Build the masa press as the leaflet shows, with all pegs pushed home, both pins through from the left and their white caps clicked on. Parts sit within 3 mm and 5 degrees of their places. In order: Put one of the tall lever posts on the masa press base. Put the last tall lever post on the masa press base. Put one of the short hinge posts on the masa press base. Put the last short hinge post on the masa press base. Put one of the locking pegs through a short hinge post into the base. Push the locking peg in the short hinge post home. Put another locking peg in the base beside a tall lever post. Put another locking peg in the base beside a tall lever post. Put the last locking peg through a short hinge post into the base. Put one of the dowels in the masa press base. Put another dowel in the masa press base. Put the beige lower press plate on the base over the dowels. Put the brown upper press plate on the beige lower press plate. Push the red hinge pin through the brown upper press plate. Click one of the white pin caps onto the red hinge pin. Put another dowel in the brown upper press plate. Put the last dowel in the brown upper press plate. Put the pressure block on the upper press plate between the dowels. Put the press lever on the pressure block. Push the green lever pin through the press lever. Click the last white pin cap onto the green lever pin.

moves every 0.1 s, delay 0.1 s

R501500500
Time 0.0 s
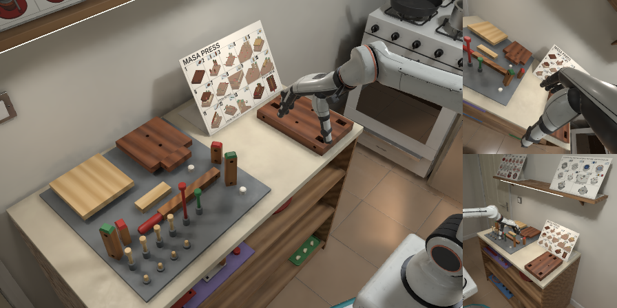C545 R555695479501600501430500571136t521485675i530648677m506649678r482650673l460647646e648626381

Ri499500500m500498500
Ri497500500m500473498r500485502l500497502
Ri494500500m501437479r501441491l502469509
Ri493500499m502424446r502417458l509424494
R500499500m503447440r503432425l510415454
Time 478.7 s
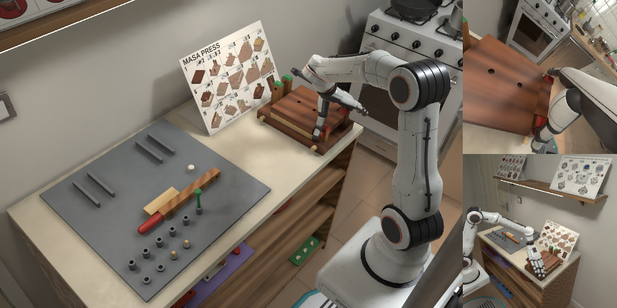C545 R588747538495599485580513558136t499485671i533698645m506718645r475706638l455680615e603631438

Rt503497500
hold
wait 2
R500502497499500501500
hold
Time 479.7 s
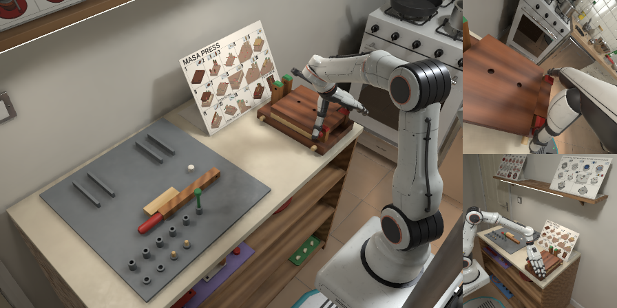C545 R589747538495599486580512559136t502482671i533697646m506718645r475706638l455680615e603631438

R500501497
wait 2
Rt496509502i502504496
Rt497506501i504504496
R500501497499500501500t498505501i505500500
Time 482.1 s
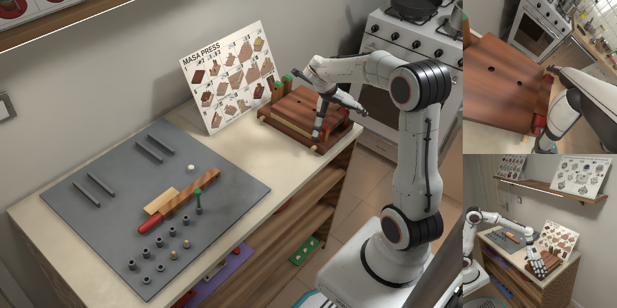C545 R589748537494599485579514559136t495471666i542703638m506718645r475706638l455680615e603631438

Ri496501499
Ri498502497
hold
Rt500498499i500500499
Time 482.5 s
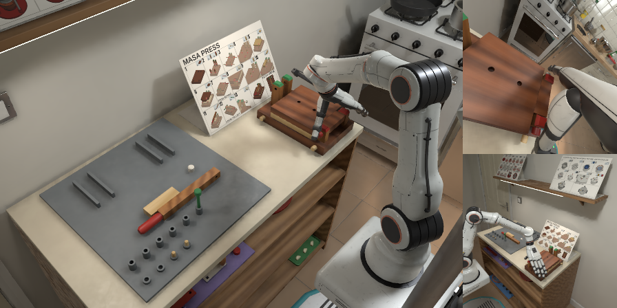C545 R589748537494599485579514559136t495471665i538705636m506718645r475706638l455680615e603631438

Ri500498502
hold
R501498499
R501493499
R501486499
R502478501501499500500
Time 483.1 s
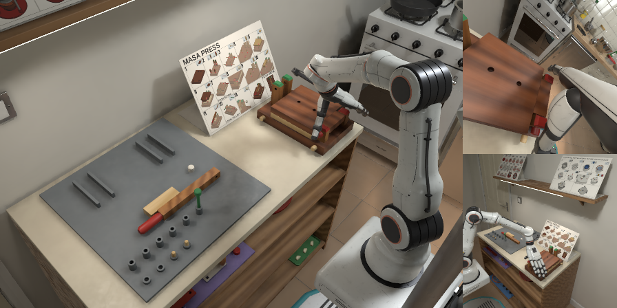C545 R589746537494599485579514559136t495469665i538703638m506718645r475706638l455680615e604631436

R503472503501498499500
R504469504503495498500
R505470505504491497500
R507473504505489496500
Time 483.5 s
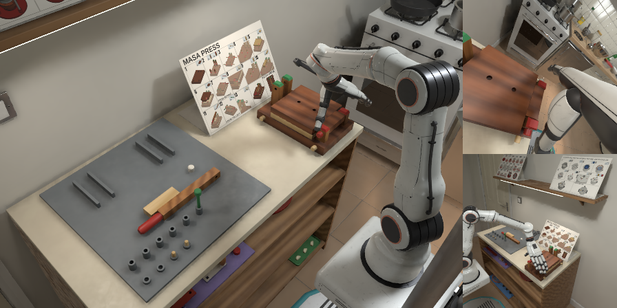C545 R590734539497599488576510564136t495469665i538703638m506718645r475706638l455680615e606628430

R507476504505490496500
R505481503505492496500
R503487502503495497500
R501494501502497499500
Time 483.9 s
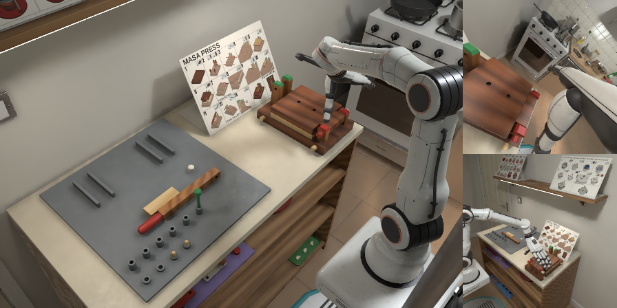C545 R593725541504600495567501575136t495469665i538703638m506718645r475706638l455680615e608627424

hold
hold
hold
Rt503501501i497494507m499490509r500498503
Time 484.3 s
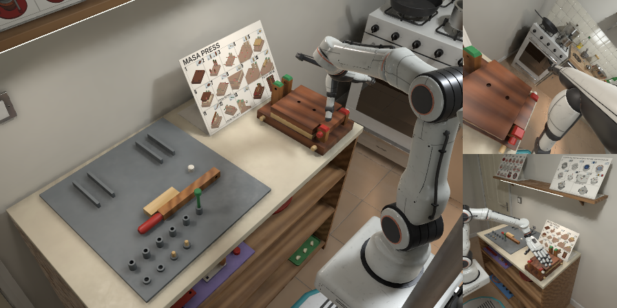C545 R593724541504600496565500576136t495469665i538703638m506718645r475706638l455680615e609627424

Rt510506505i491484517m498441533r501472522l501490512
Rt518511508i487463530m500374514r506398528l506443534
Rt516514508i488453530m503367458r510361478l512392513
Rt515510506m504415433r509395434l513393460
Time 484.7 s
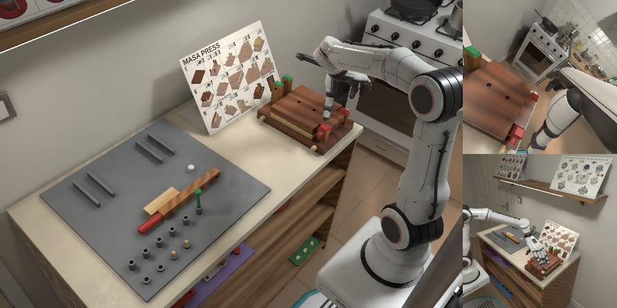C545 R593724541504600496566501576127t512479672i525666669m506588658r481598663l462615649e609627424

Rt510505503i497482507r504459433l508439440
Rr501495469l503486462
R501500499500500500500t502500500m500499492l501500490
Rr500500497l501500497
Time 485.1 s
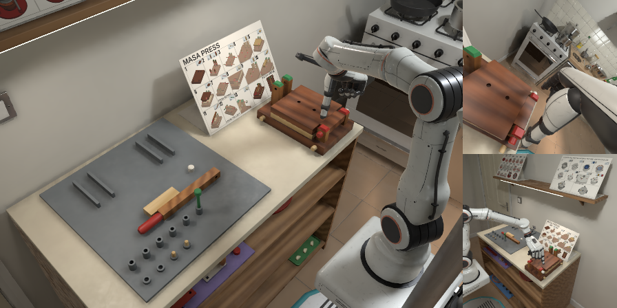C545 R593724541504600496566500576096t522484675i522642678m509562610r486557596l470554590e609627424

Ri500506498l501500497
R500499500
Rl500500497
hold
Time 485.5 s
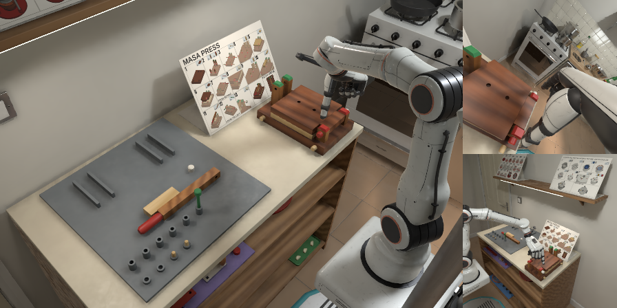C545 R593724541504600496566500575097t522484675i522645677m509562606r486557594l470554586e609627424

Rl500501498
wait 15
R503497501499497501500t500510502i500496501
R507495504498494502500t500515502i500490501
R512492507497490503500t500515501i500490500
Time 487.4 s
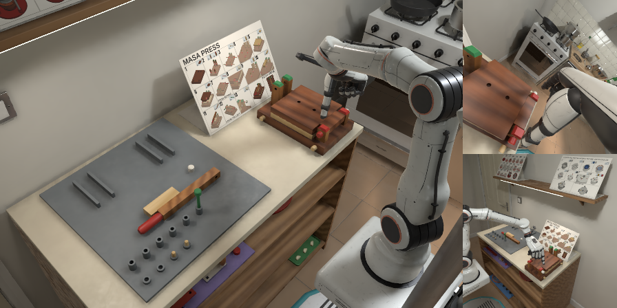C545 R594723542504600495563502577089t522490676i522640679m509562606r486557594l470555585e609627424

R516490508496487504500t500511500i500493499
R519489510496484506500t499510499i499493499
R520489512496483506500t499511500i499489500
R519489511496483506500t500511500i500489500
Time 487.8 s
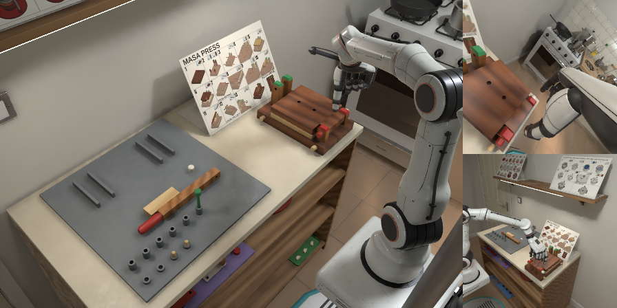C545 R600720546499599488545511588067t521507677i521628678m509562606r486557594l470555585e612627424

R518490511497483506500t500511500i500489500
R516494509499483507500t500510500i500489500
R515498508500483508500t500509500i500489500
R515499508501483508500t500509500i500488500
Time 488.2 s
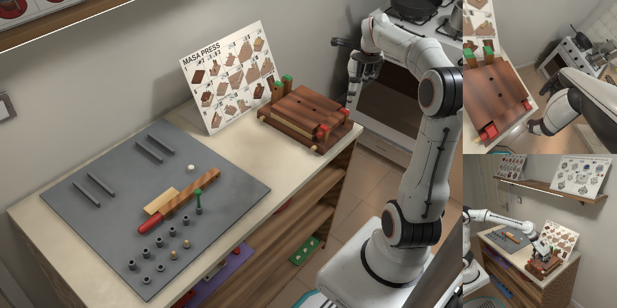C545 R607716550494598483519518596046t521520677i521613678m509562606r486557594l470555585e615627428

R514500508502483508500t500509500i500487500
R513500508502483508500t500509500i500487500
R513501508501483508500t500510500i500488500
R513501508501483508500t500511500i500493500
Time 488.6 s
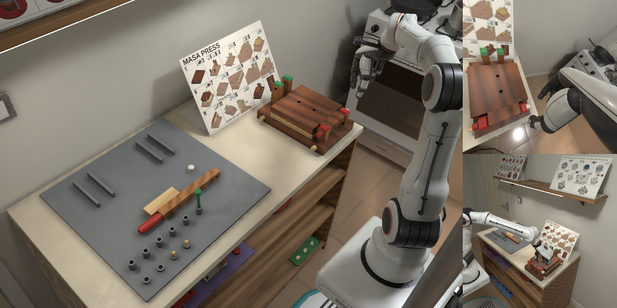C545 R613716554488598482491517598027t521531677i522598679m509561605r486557594l470555585e618629434

R513502508501483508500t500502499i500495499
R511504507503485509500t501511497i502486496m500500497r500500497l501501497
R509505505504486511500t500503500i500499500m500501500r501500500l501500500
R507507504506488512500t500506499i500495499m500500499r500500499l500500499
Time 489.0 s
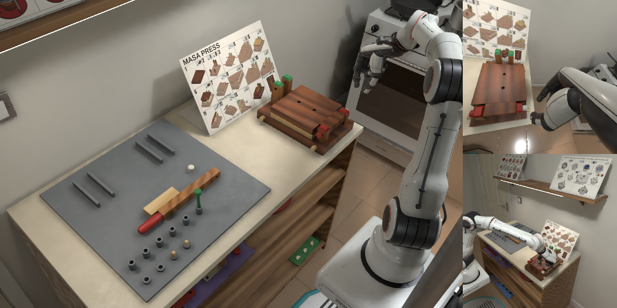C545 R618718557481596481466512593010t522542675i523586676m509561604r486557592l470556583e624633444

R505509503508490513500t501512497i501489497m500500496r500501497l500500497
R504510501509491514500t500498500i499502500m500500501r500500501l500500501
R504511500510491515500t499495502i498508502
R503511501509492514500t499492503i498511503
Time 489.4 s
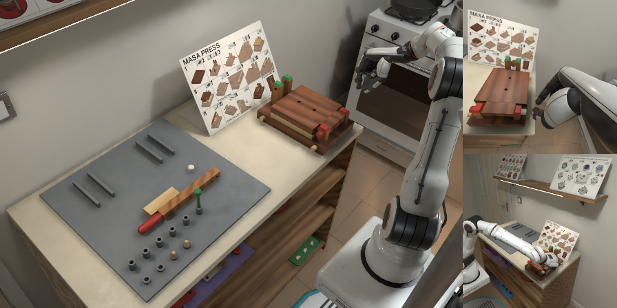C545 R620721560466593488450493586005t522546675i523584676m509562603r486557592l470555583e630637449

R503512501509492514500
R503512501509491515500
R504512502509491515500
R503512502509491514500
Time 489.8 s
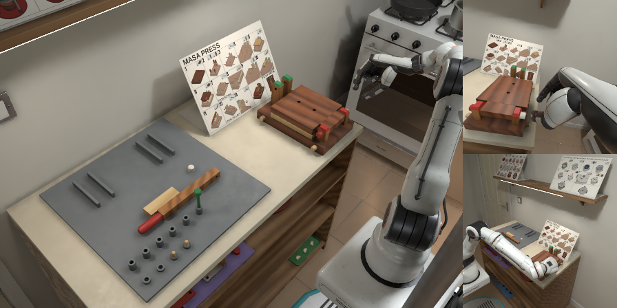C545 R621726561448585495443469576014t521541677i522590678m509562605r486557594l470555585e638644458

R502513501509491514500
R502513501509491515500
R501513502509491515500
R500516501508491515500
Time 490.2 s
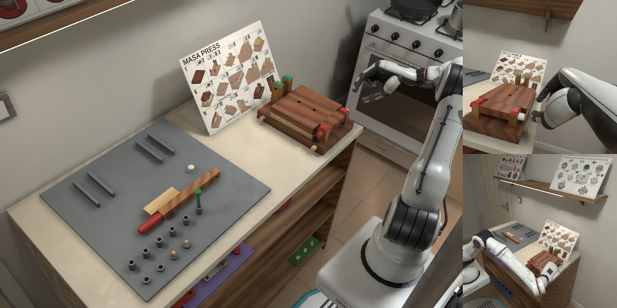C545 R621731563432573500443447562014t521541677i522590678m509562605r486557594l470555585e646656468

R499519499507491515500
R496525498506491515500
R493529497505492514500
R492527496503494511500
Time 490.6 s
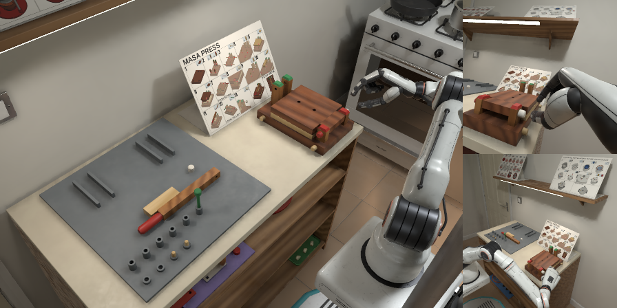C545 R620739563418558498449429548014t521541677i522590678m509562605r486557594l470555585e651674478

R493520495501495508500
R496510496
R498503498
R499499499500500501500
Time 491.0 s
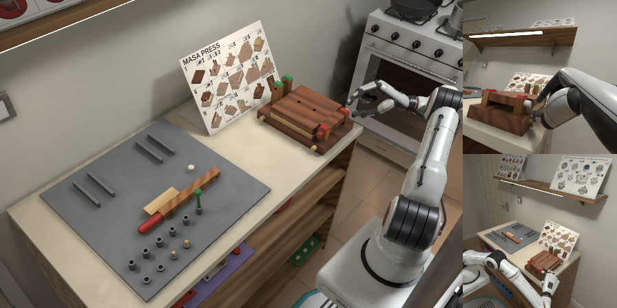C545 R618746562413550494453423544014t521541677i522590678m509562605r486557594l470555585e652681481

hold
hold
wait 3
R499499499
hold
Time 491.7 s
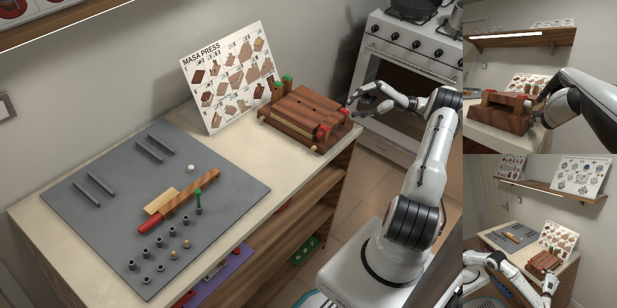C545 R617746562413549494454423544014t521541677i522590678m509562605r486557594l470555585e652682482

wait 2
R498499498500500499500
R497499497
R495499497
R494499496
